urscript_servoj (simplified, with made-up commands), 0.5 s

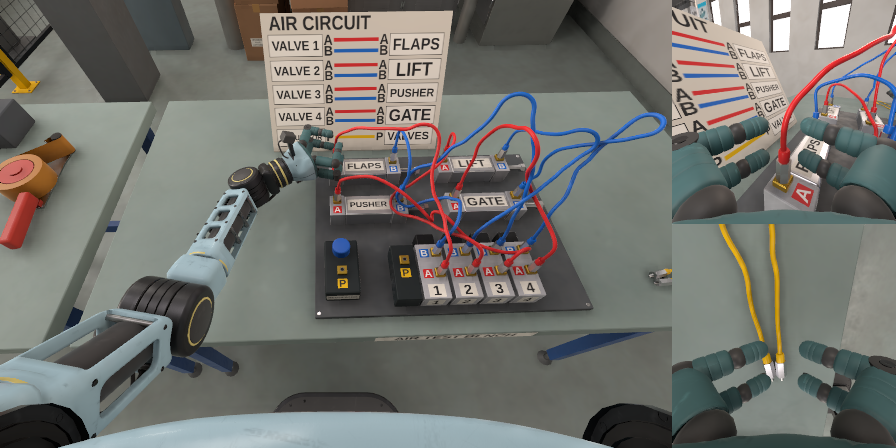R joints 7 62 10 59 53 -88 145, 361 -683 859, 0 -9 -100, -100 -6 1, 26, tips 19 -21 110, 19 21 109, -19 21 109, -19 -21 109. L joints 33 -3 -9 45 109 -53 -18, 646 -13 926, 51 -86 8, -86 -51 2, 27, tips 19 22 109, 19 -21 109, -19 -22 109, -19 22 109. Torso joints 724. Base. Head 0 57. Camera 123 -3 1410, 54 0 -84, 0 -100 0
right: servoj([0.1295, 1.0859, 0.1830, 1.0304, 0.9188, -1.5328, 2.5278])
right: rq_move(195)
right: set_thumb([0.019, -0.021, 0.110])
right: set_index([0.019, 0.021, 0.109])
right: set_middle([-0.019, 0.021, 0.109])
right: set_ring([-0.019, -0.021, 0.109])
left: servoj([0.5815, -0.0450, -0.1608, 0.7811, 1.8939, -0.9288, -0.3084])
left: rq_move(194)
left: set_thumb([0.019, 0.022, 0.109])
left: set_index([0.019, -0.021, 0.109])
left: set_middle([-0.019, -0.022, 0.109])
left: set_ring([-0.019, 0.022, 0.109])
set_torso([0.724])
set_base([0.000, 0.000, 0.0000])
set_head([0.0000, 0.9966])

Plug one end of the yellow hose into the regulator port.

right: servoj([0.1299, 1.0852, 0.1820, 1.0295, 0.9181, -1.5320, 2.5277])
right: rq_move(196)
right: set_thumb([0.019, -0.021, 0.109])
right: set_middle([-0.019, 0.022, 0.109])
left: servoj([0.3779, 0.1251, -0.1745, 1.1417, 1.9115, -0.9420, -0.1328])
left: rq_move(197)
left: set_thumb([0.019, 0.021, 0.109])
left: set_middle([-0.019, -0.021, 0.109])
left: set_ring([-0.019, 0.022, 0.110])
set_head([-0.0022, 0.9956])
